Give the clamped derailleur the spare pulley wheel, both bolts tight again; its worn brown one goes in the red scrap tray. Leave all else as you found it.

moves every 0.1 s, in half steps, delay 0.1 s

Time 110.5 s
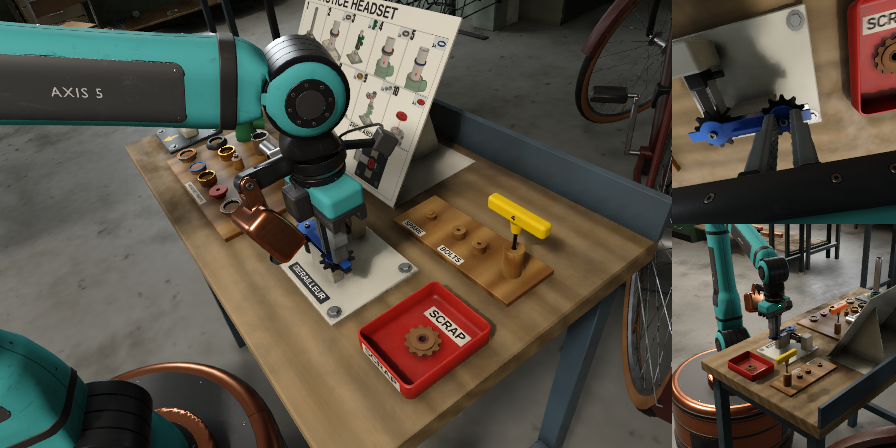C540 R483606360500600500560500420014

R499498501500360500500
R498500501499354498500
R497500499499352498500
R498498499499352498500
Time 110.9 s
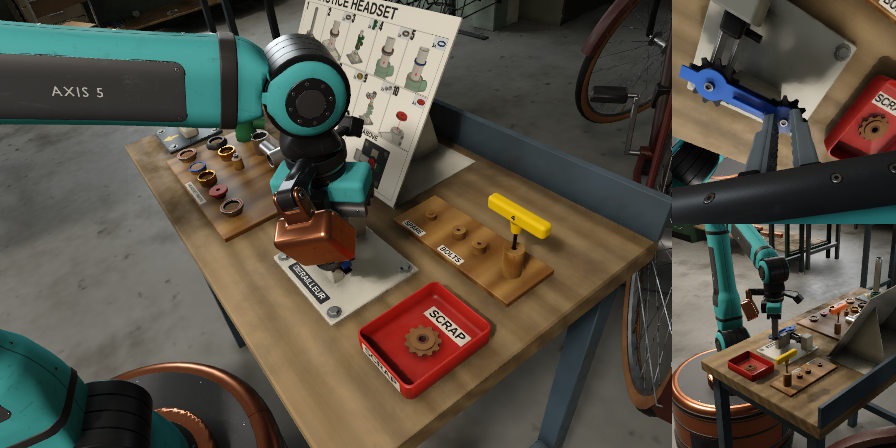C540 R483606360500600500599500485014

R498498498500354500500
R498498500500354500500
R498498499500352500500
R496498500501352498500
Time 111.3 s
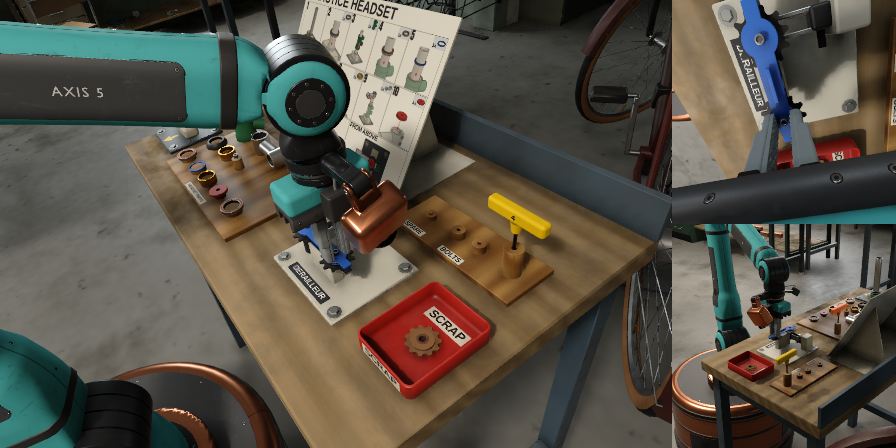C540 R483606360500600500578500562014

R497498500501352499500
R497498499502352499500
R499498498500352500500
R500496498500352500500
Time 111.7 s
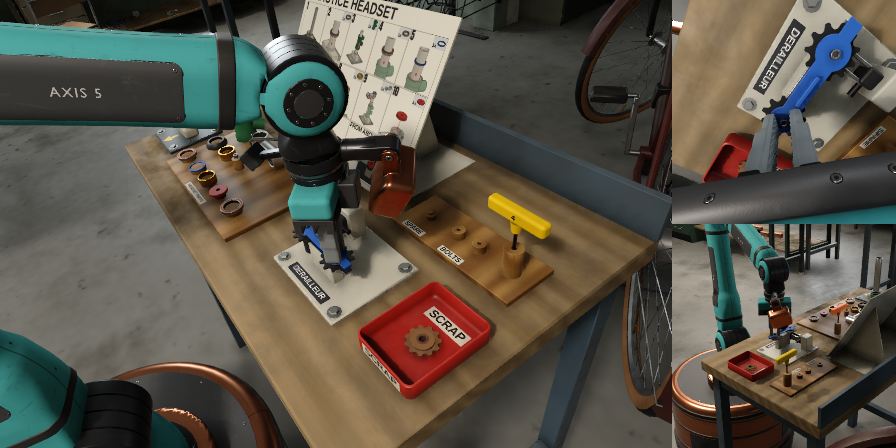C540 R483606360500600500507500600014

R500496500500354500500
R498498500500354500500
R498498499500352500500
R498500499500352500500
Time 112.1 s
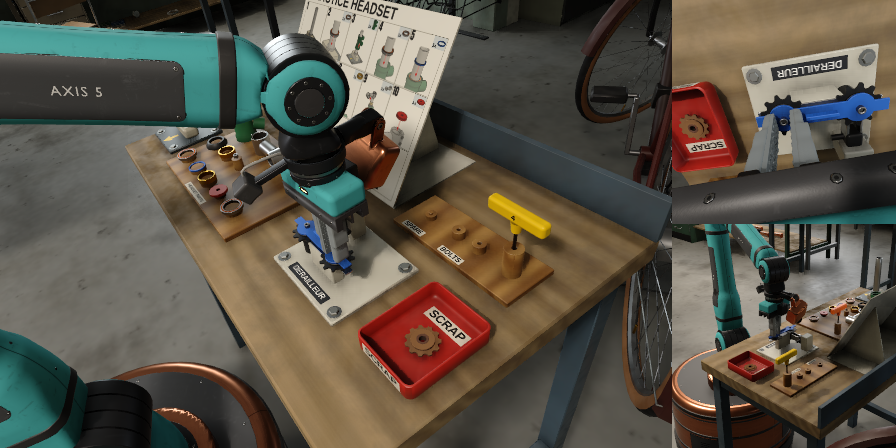C540 R483606360500600500432500573014

R499498498500352500500
R500498500500352500500
R500498500500352500500
R500498500500352500500
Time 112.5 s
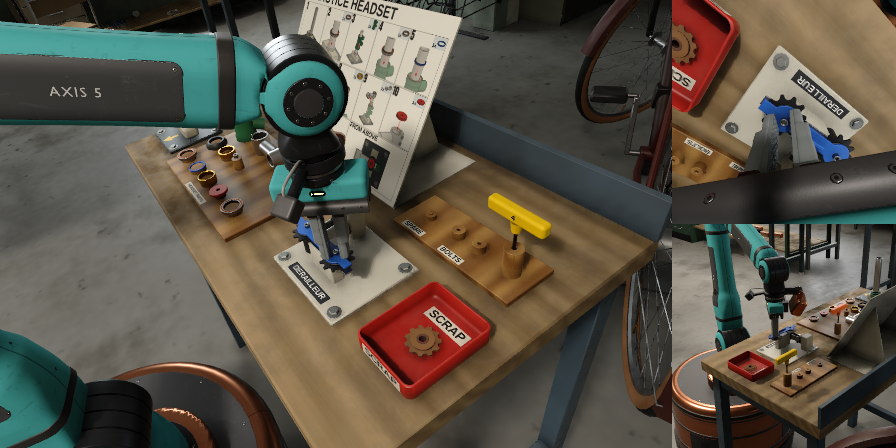C540 R483606360500600500400500499014

R498498500500354500500
R498498499500354500500
R498498499500352500500
R499498499499352501500
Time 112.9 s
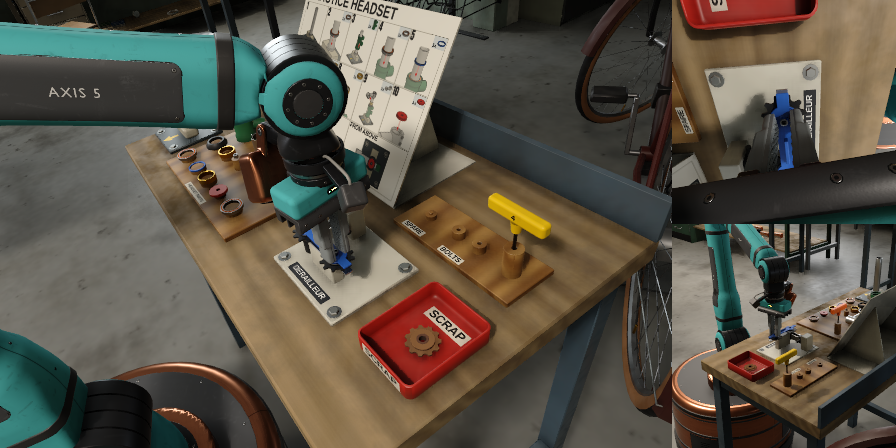C540 R483606360501600500433501426014

R497498500498360501500
R497498499500398500500
R498498498500450500486
R498498498500524500500
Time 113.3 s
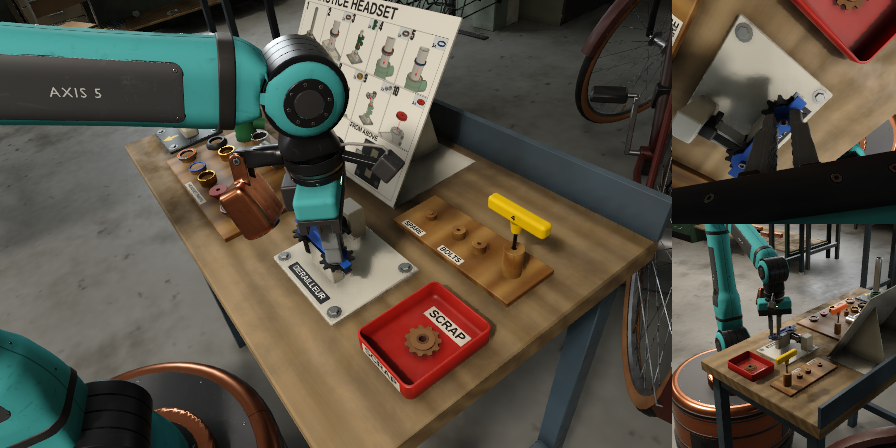C540 R483606360500600500497500400014

R498498500500584500500
R498498498500624500500
R498500498500642500500
R497498499500648500500
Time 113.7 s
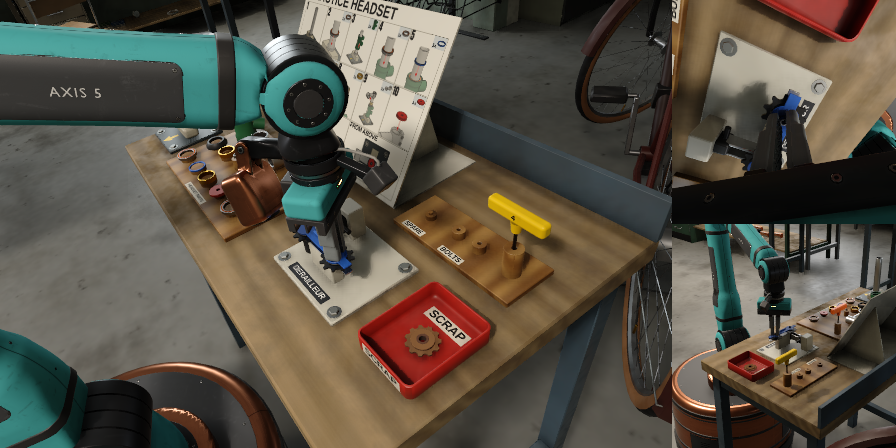C540 R483606360500600500457500410007

R497498499500650500500
R499498499500648500500
R498498499500648500500
R498498499500650500500
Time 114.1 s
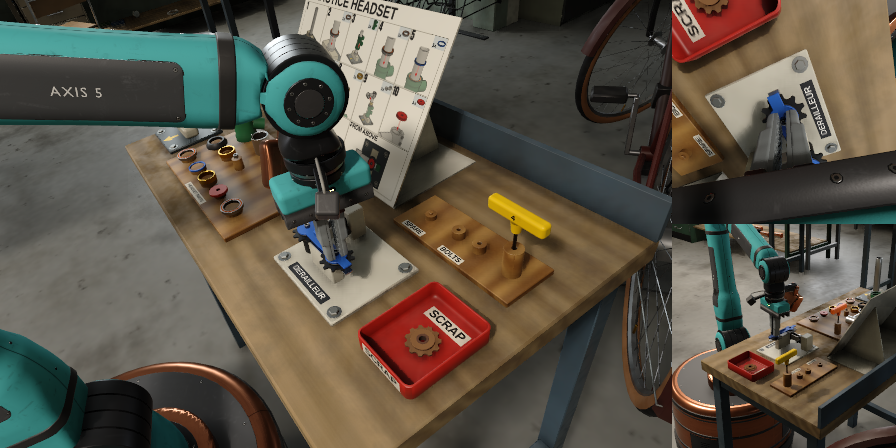C540 R483606360500600500405500470007

R498498500500650500500
R498498498500650500500
R500498498500648500500
R499498498500648500500
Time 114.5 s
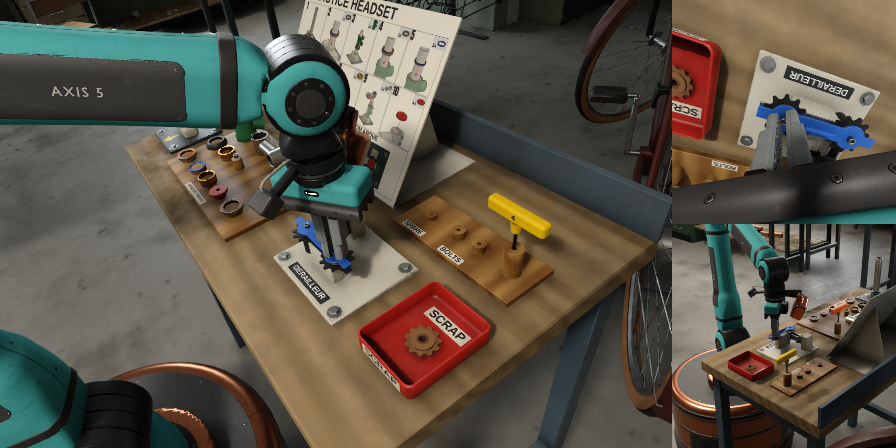C540 R483606360500600500414500551007

R499498498500648500500
R499498499499648499500
R498498499498648499500
R499498497498646499500
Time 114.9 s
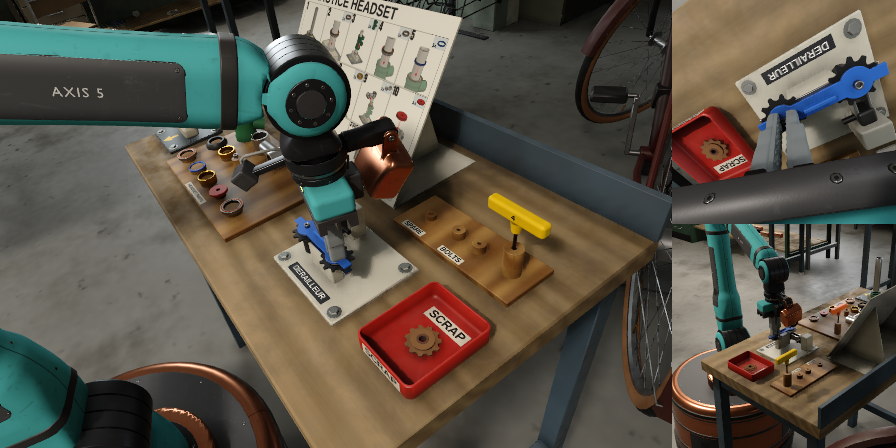C540 R483606360499600500480500598007

R498498498500646500500
R498498498500646500500
R497496499500648500500
R496496498498648501500
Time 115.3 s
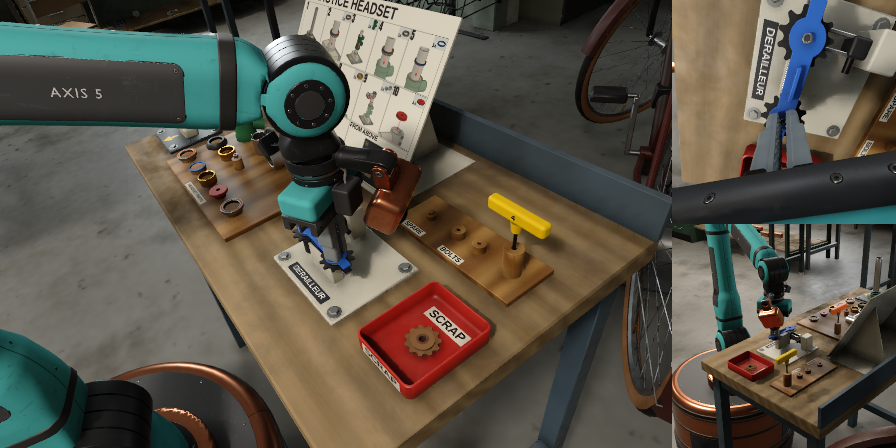C540 R483606360500600501558499582007

R496496498498648501500
R497496498499648502500
R496498498500648500500
R496496499500648500500
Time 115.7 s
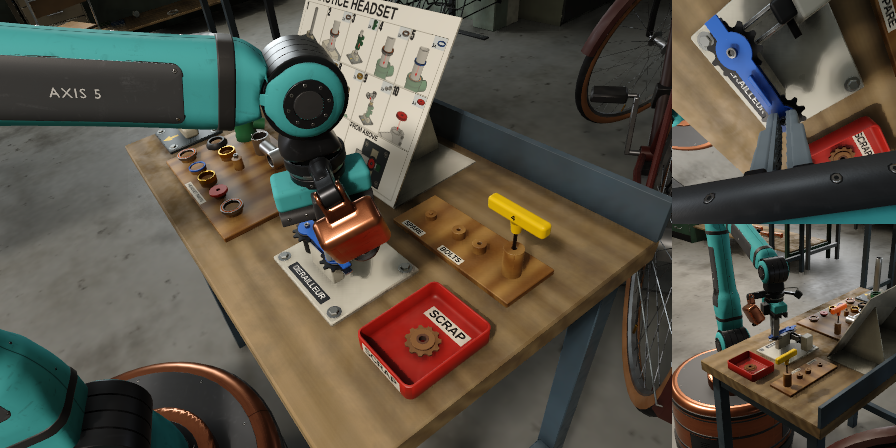C540 R483606360500600500599500512007

R496496498500648502500
R498496498500648502500
R497498499501640502500
R499498498501602502500
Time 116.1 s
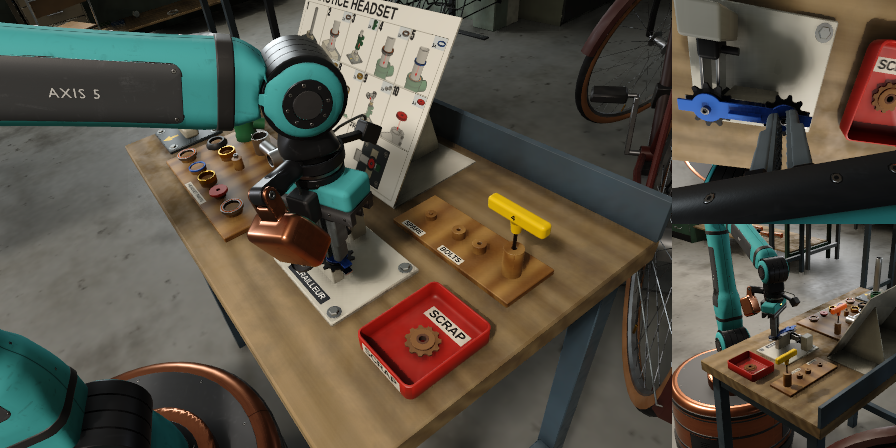C540 R483606360501600500576500435007

R499498499500558500500
hold
hold
hold
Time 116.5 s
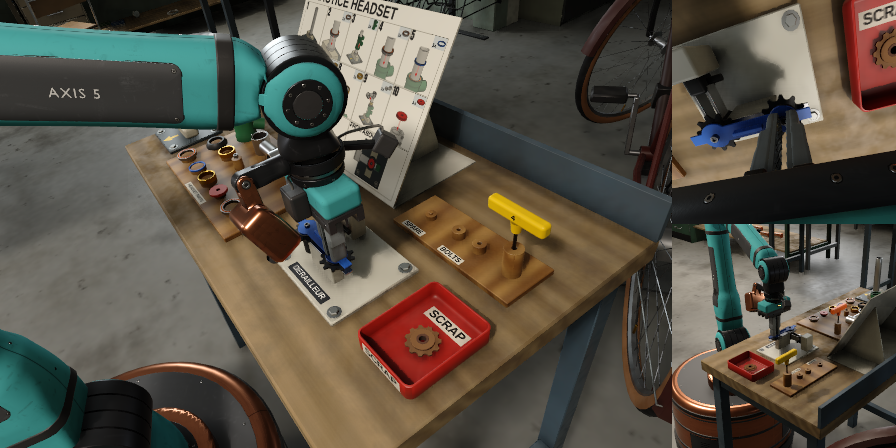C540 R483606360501600500550500413007

hold
hold
R498498499499500502514
R498498499500500500508
hold
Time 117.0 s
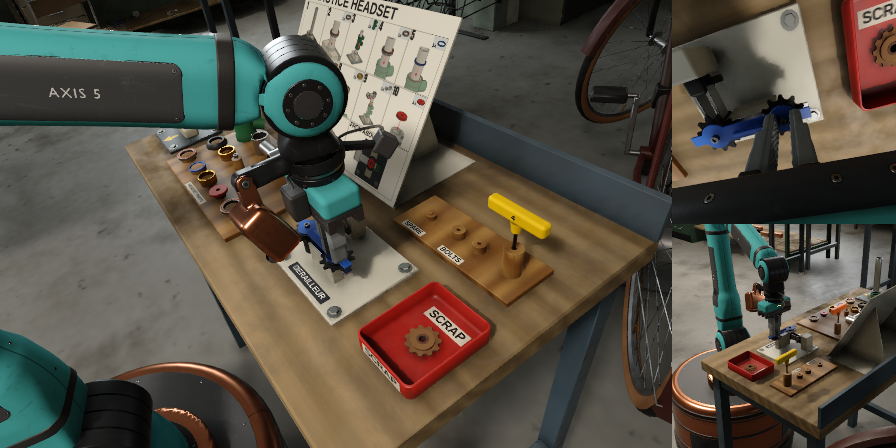C540 R483606360500600500549500413021

hold
R498490499
R501476498500498500500
R511460497500490500500
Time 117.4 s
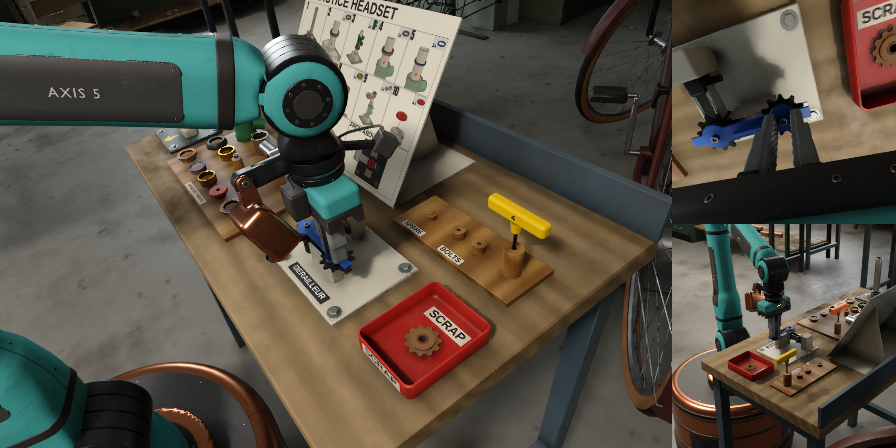C540 R483606360500600500549500413015

R530448496500474500500
R556448496500452500521
R582454498500432500500
R601462498500418500500
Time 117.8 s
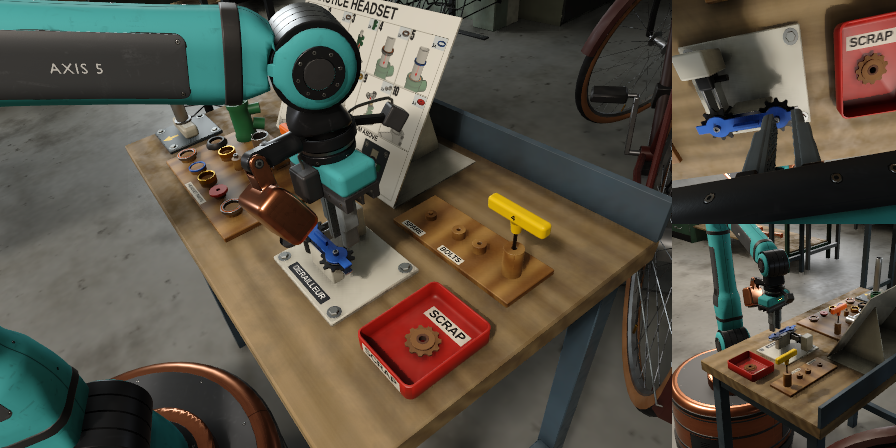C540 R488598359500600500563500422028

R612466496500410500500
R615468495499406498500
R615468495499404498500
R614468496499404498500
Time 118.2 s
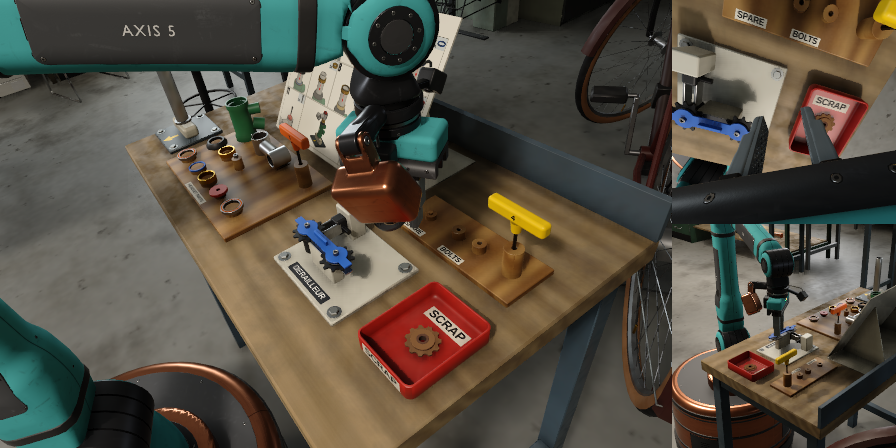C540 R506593359500600500593500462036

R614468496499404498500
R613468495500404498500
R610470495500406498500
R601480495500414500500
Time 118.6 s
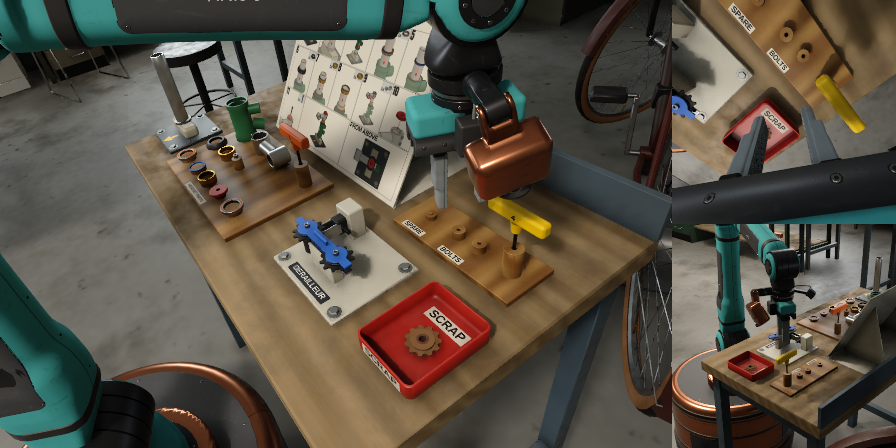C540 R525588358500600500599500515036

R587494495500428500500
R565510498500446500500
R537520498501468498500
R514520499
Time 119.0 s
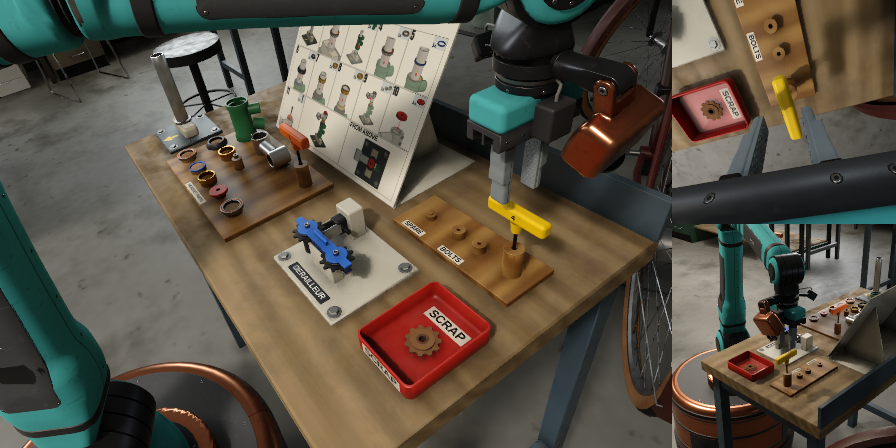C540 R539587357499600500585501552036

hold
hold
hold
hold
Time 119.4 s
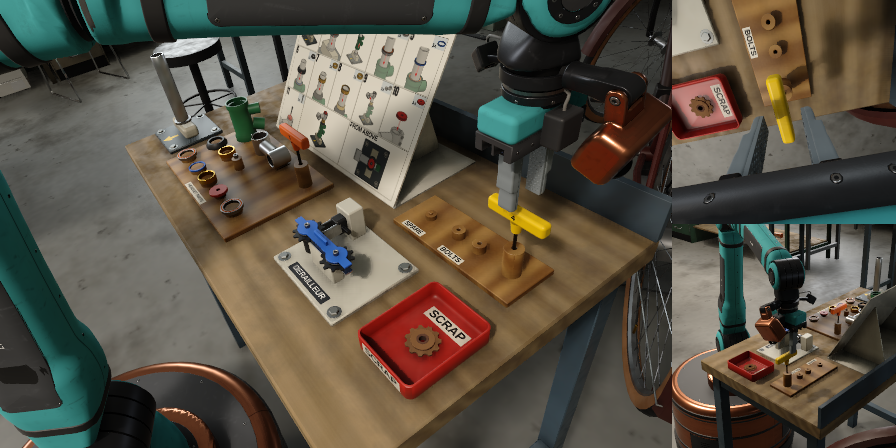C540 R540590357500600500583500555036

hold
R499514502
R499530502
R497550501
R497562501
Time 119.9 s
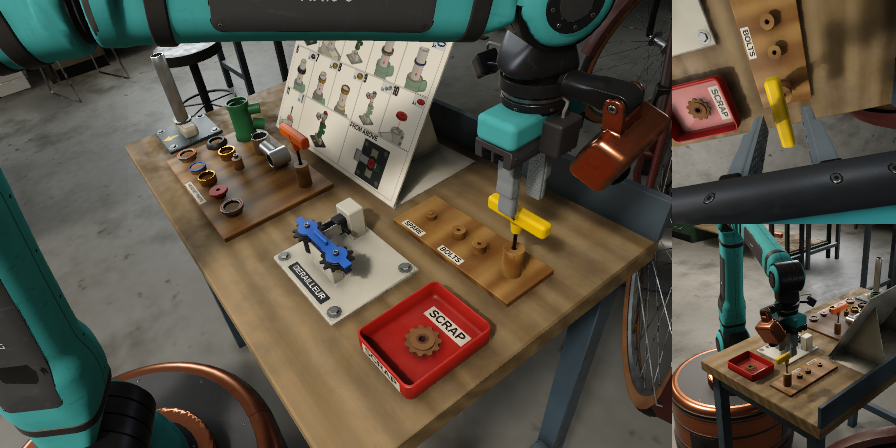C540 R540593358500600500583500555036

R496558499
R497544501
R497526501
hold
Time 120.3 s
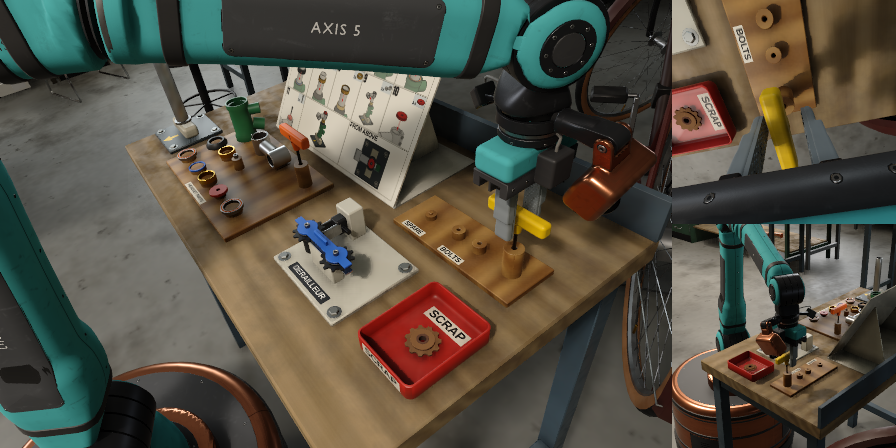C540 R540602358500600500583500555036

hold
hold
R498498499500502500464
hold
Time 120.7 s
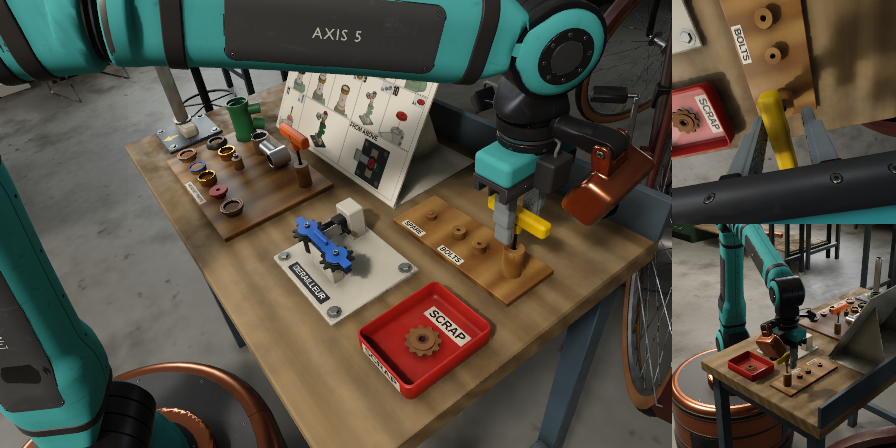C540 R540603358500600500583500555034

hold
hold
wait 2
R497484501
R497470501
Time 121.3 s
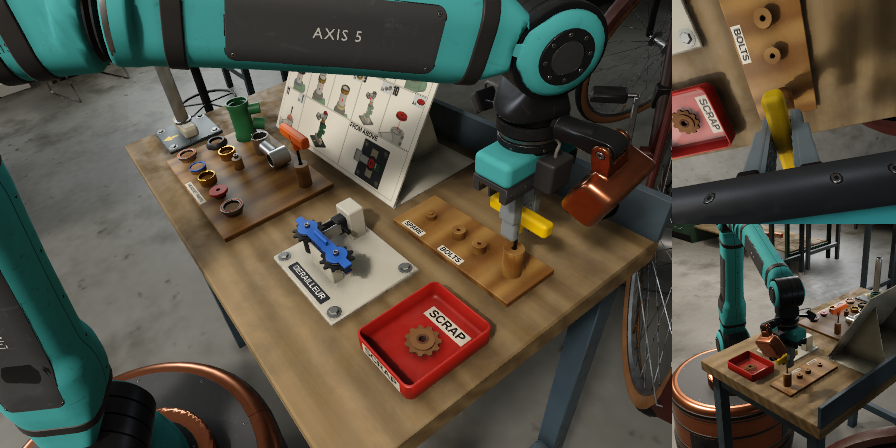C540 R540603358500600500584500555015

R497448498
R497434498
R497424498
R499426502
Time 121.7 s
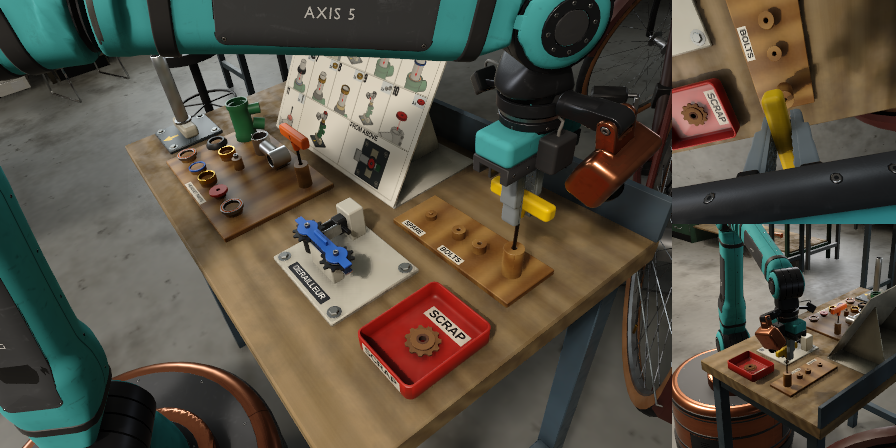C540 R540595357500600500584500555015

R499438502
R501454503
R499472502
hold
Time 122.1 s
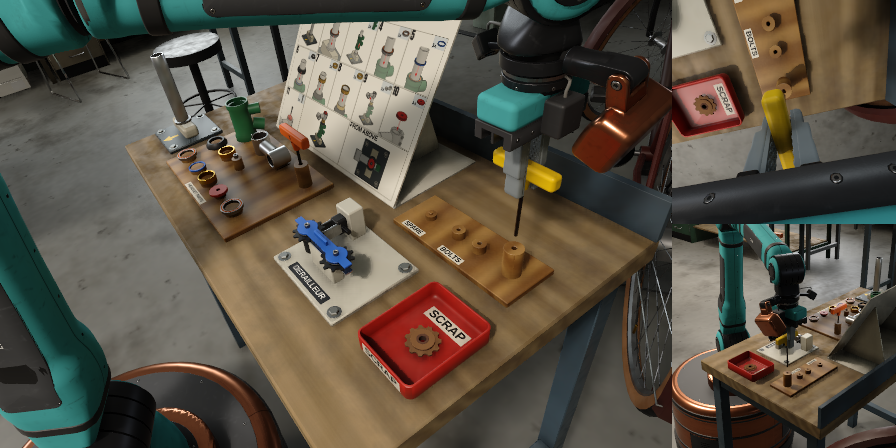C540 R540586358500600500584500555015

hold
hold
hold
R493496500500486500500
R484496502500470500500
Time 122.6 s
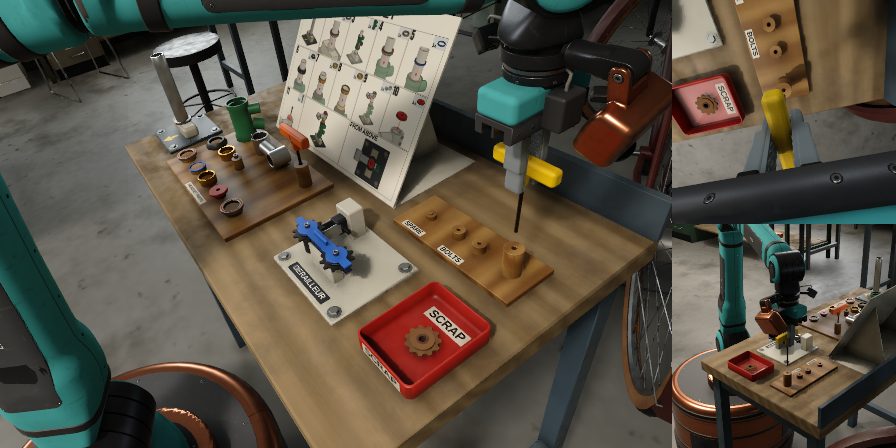C540 R540585358500600500584500555015

R467496502500442500500
R453494503500416500500
R441494504500392500500
R435494505500378500500
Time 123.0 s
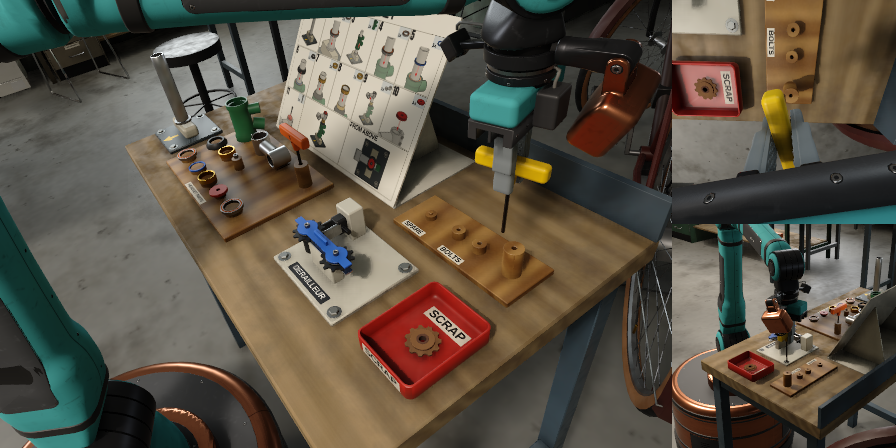C540 R535585358500600500561500579015

R434492505500372500500
R434490502502370499500
R434488498502368502500
R434490498502368502500
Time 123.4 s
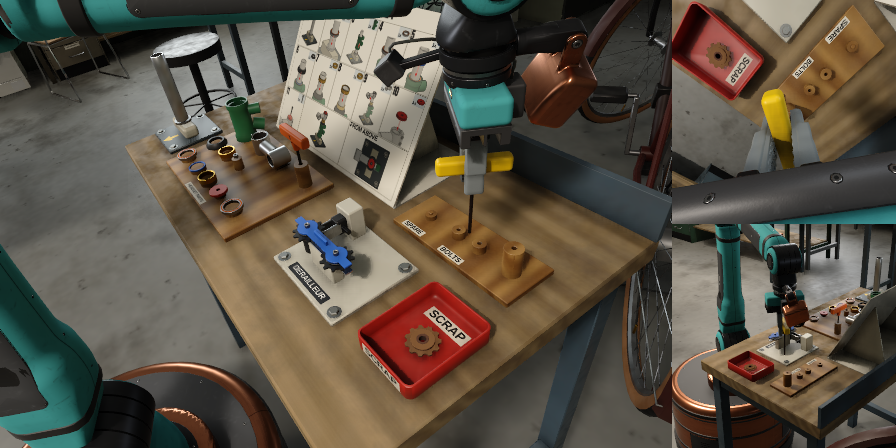C540 R524584359500600500494500600015

R436490498502368500500
R437490499502368501500
R436488500500368500500
R435490499500368500500
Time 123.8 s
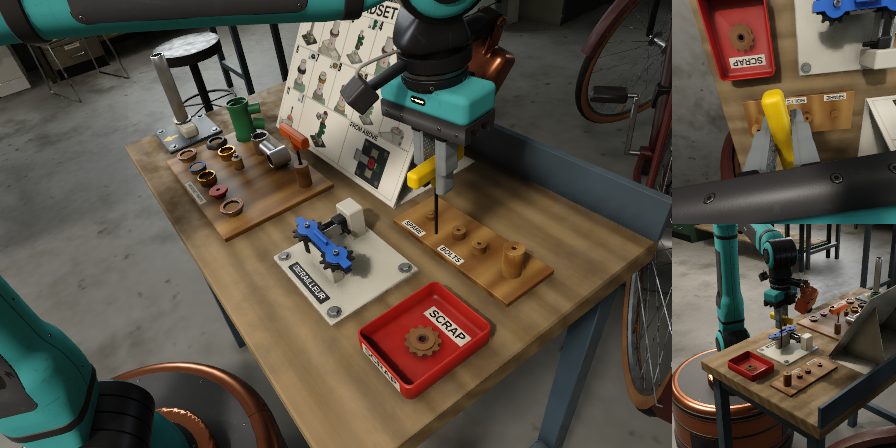C540 R514582359499600500428499569015

R433490500500368500500
R432494500501366502500
R432490503503366501500
R432490504502368502500
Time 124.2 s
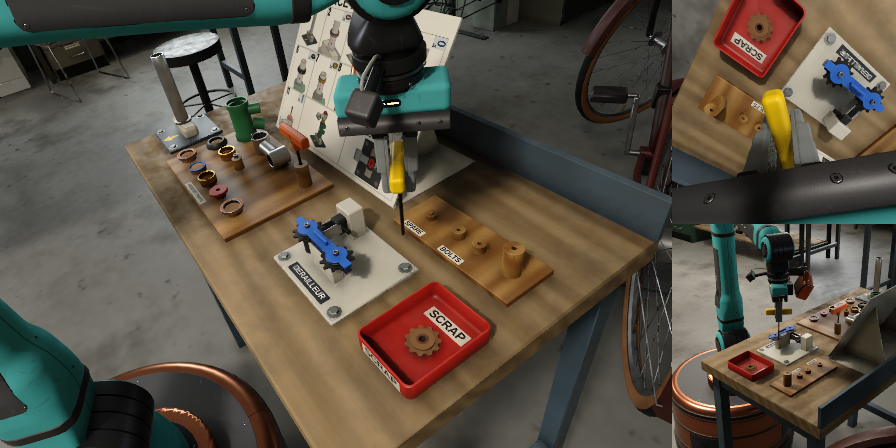C540 R504581359500600500400500502015

R432488503502368502500
R431492502502368501500
R432492503502370501500
R436492503502376501500
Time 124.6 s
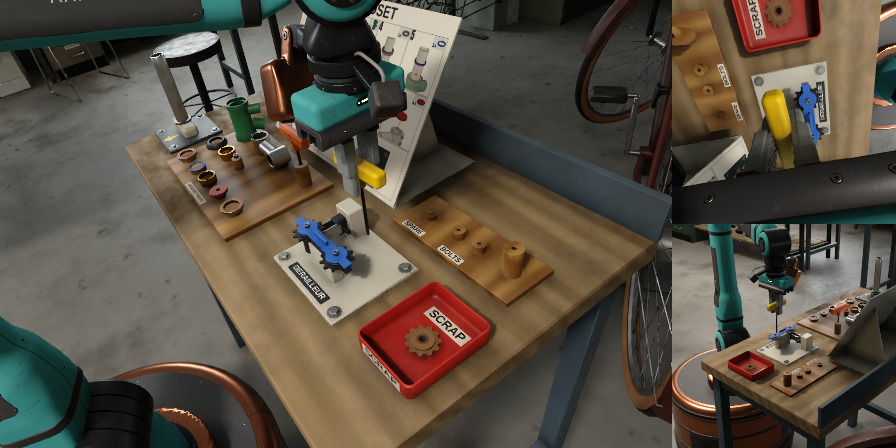C540 R493580359499600501425500434015

R446498501500390500500
R455504501500410500500
R468516501500438500500
R480520502500466500500
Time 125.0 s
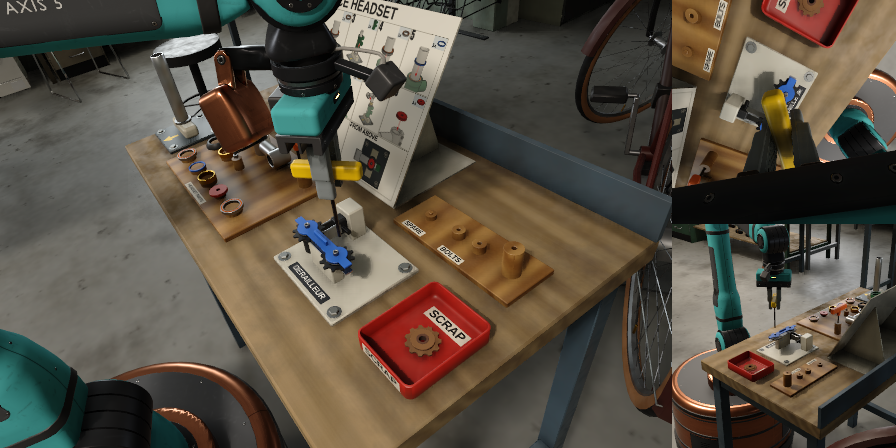C540 R484580359499600500475500403015

R490516502
hold
R498502500500498500500
R498500500
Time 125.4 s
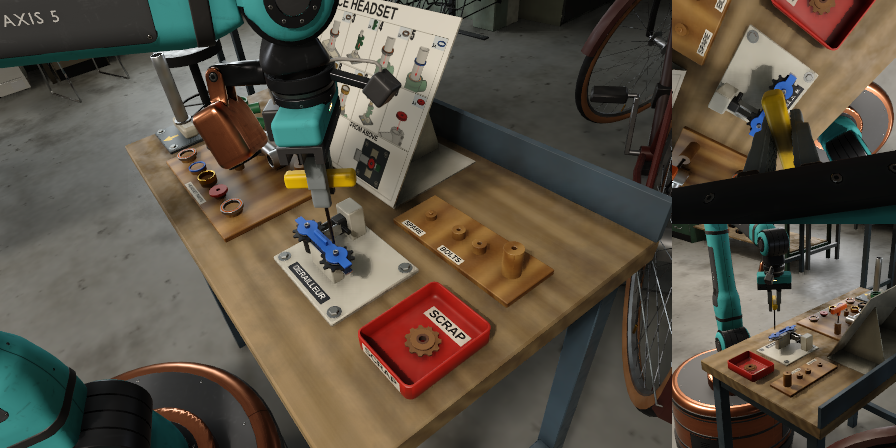C540 R483583360499600500485500401015

hold
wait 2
R498502500
R498508500
R498512500
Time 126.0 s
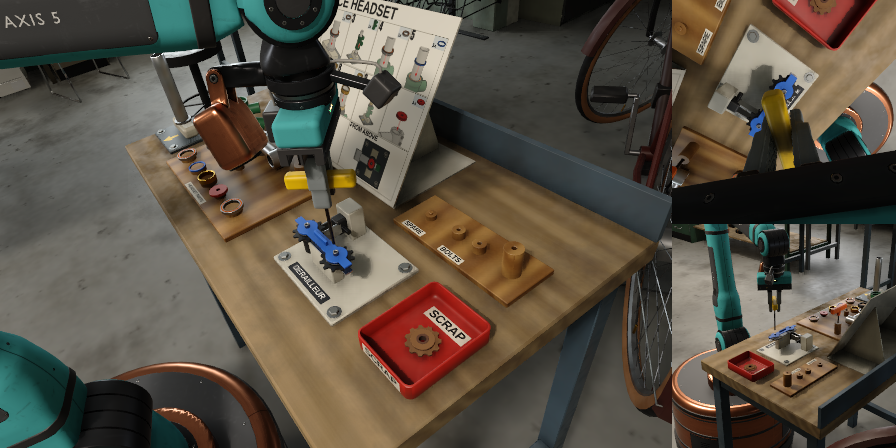C540 R483584360499600500485500401015

R498514498
R498512500
R496512501
R498510500
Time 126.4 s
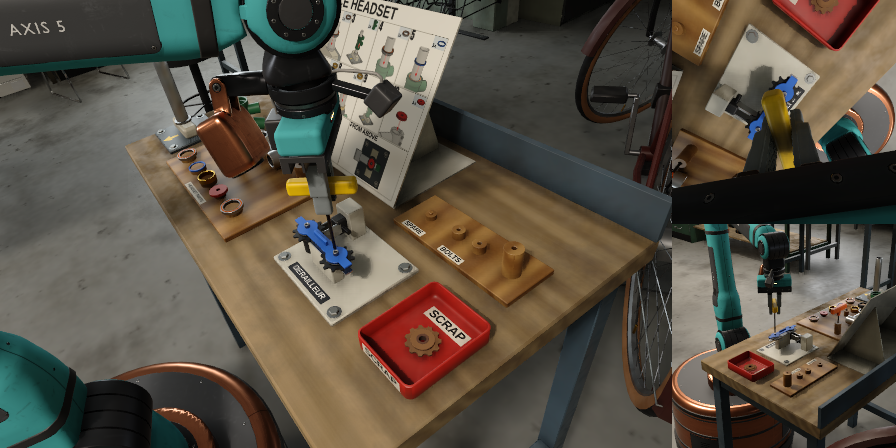C540 R483586360499600500485500401015

R498510498
hold
hold
hold
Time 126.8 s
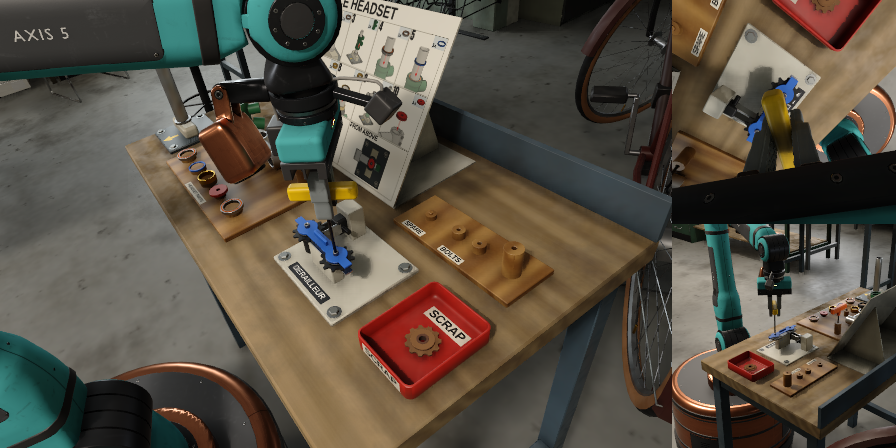C540 R483588360499600500485500401015

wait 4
R498498498500518500500
R498498498500540500500
R498498498500562500500
R500498498500574500500
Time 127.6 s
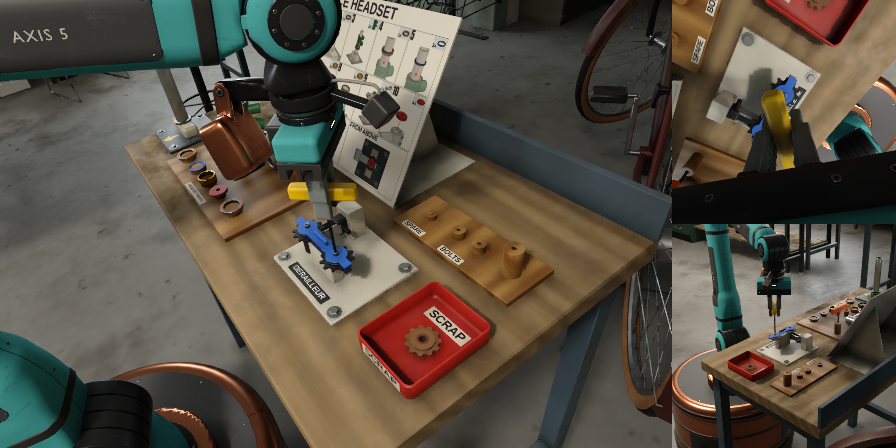C540 R483588360499600501473500404015

R499498498500582500500
R497498499500586500500
R497498499500590500500
R497498500500596500500
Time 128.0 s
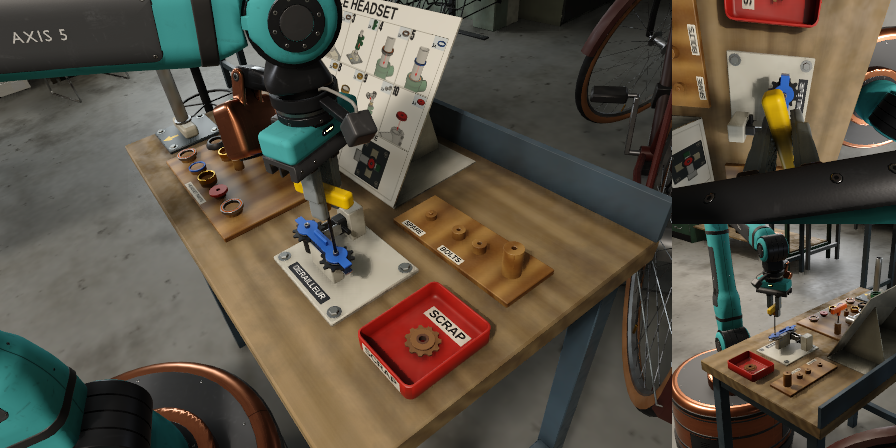C540 R483588360499600501433500425015

R499498499500604500500
R498498499500614500500
R498498499500620500500
R496498499500624500500
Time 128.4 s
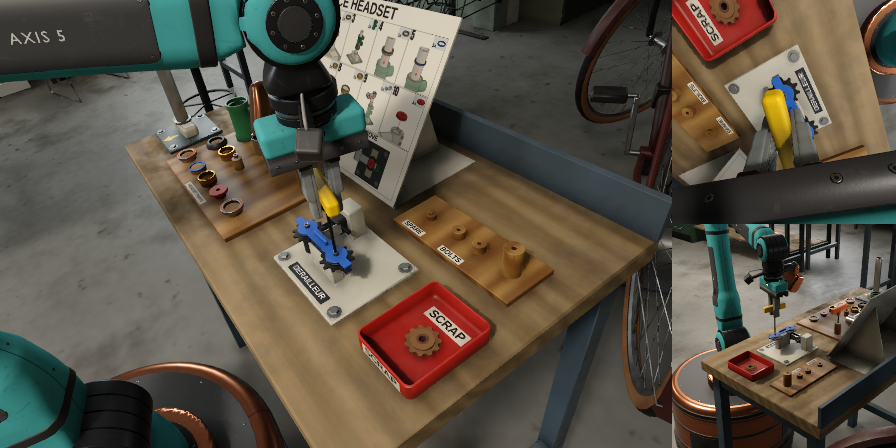C540 R483588360499600502403500475015

R496498499500624500500
R496498498500624498500
R496498499500624500500
R497498499500624500500
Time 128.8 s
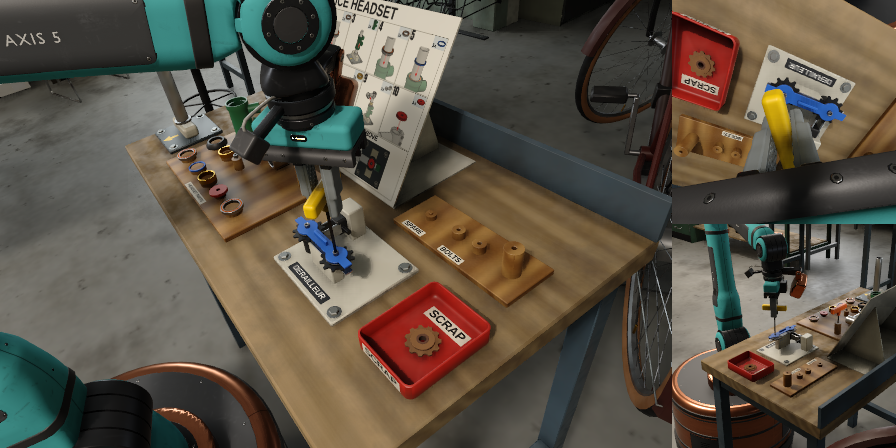C540 R483588360501600502410500543015

R497498499500624500500
R497498500498624501500
R497498500498624499500
R497498501500626500500
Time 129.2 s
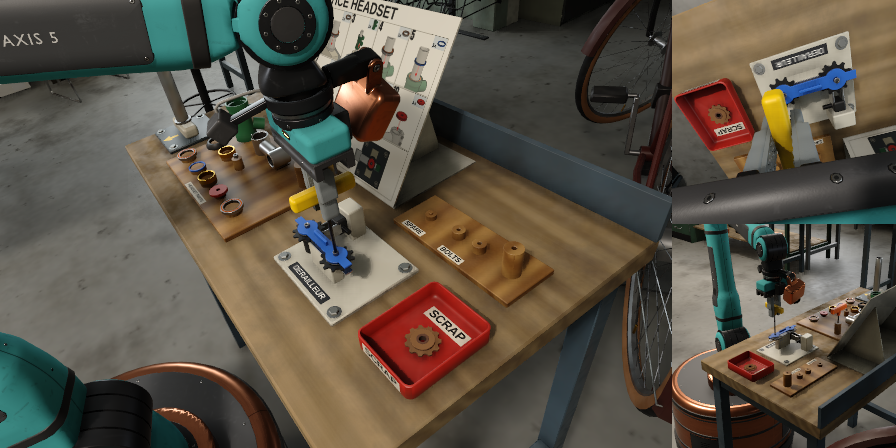C540 R483588360501600501458499591015

R497498501500626500500
R496498499500622500500
R498498500500600500500
R498498498500576500500
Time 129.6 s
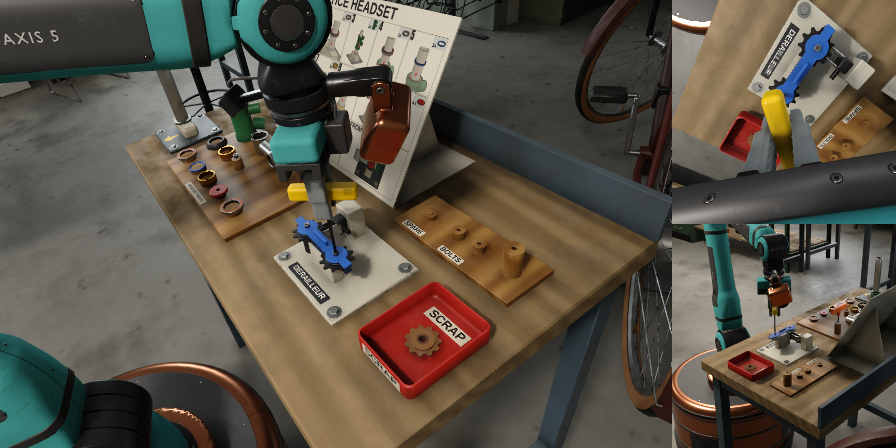C540 R482588360502600500524500597015

R497498499500558500500
R497498499500550500500
R497498499500494500500
hold
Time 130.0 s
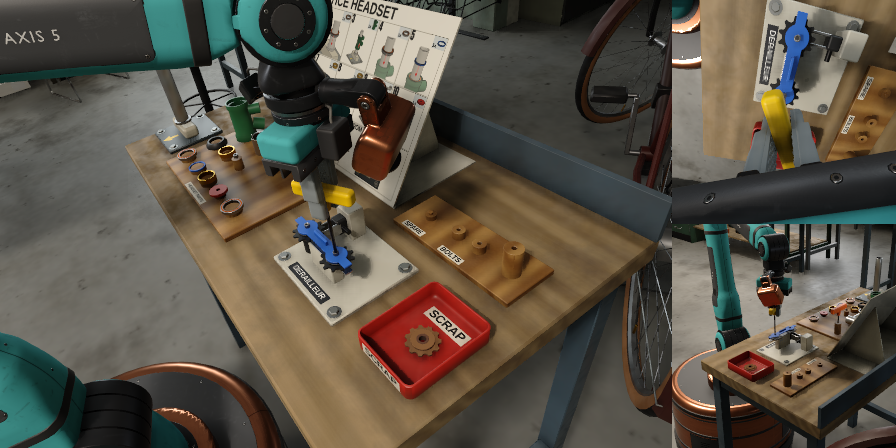C540 R483588360502600499553500585015

hold
hold
hold
R500496500500492500500
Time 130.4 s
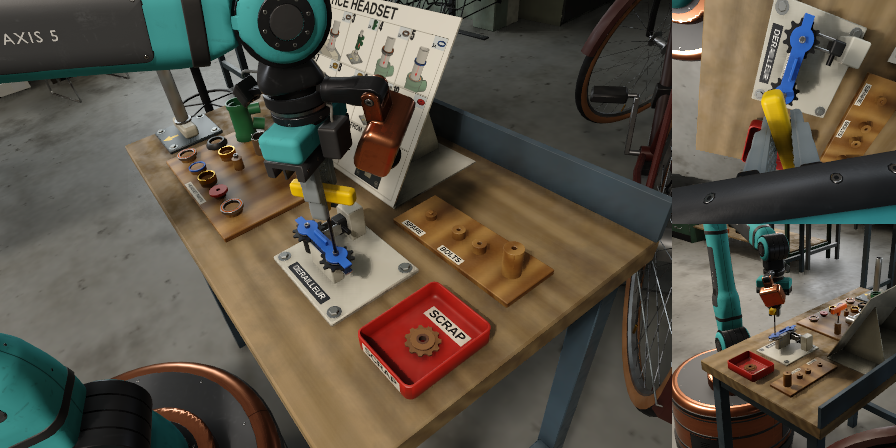C540 R482588360502600500544499590015

R500492500500486500500
R500480500500486500500
R498470501500486500500
R494466507500470500500
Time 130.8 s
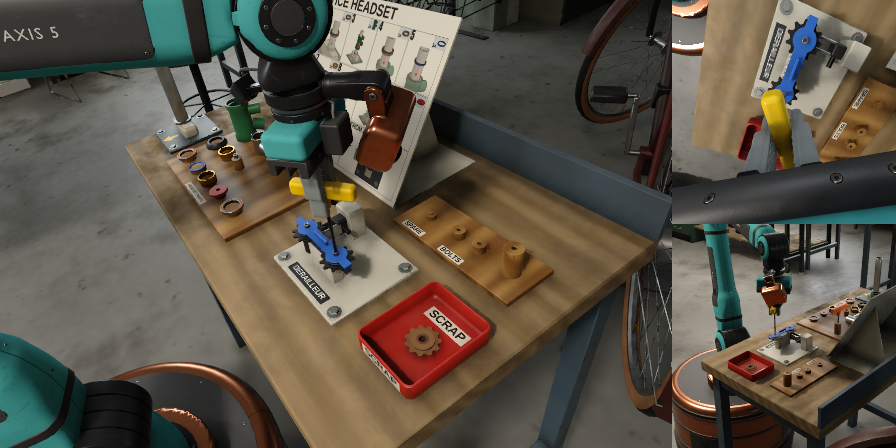C540 R483586360502600500538500592015

R488468513500444500500
R482478521500412500500
R477484529500390500500
R472488534500374502500
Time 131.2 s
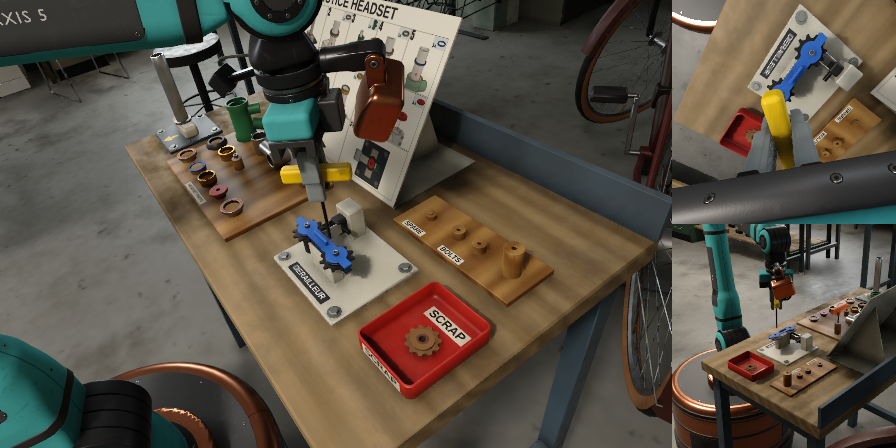C540 R481582362502600500505500600015

R471488537500368502500
R471490539500364500500
R473492538502364501500
R473492537502366501500
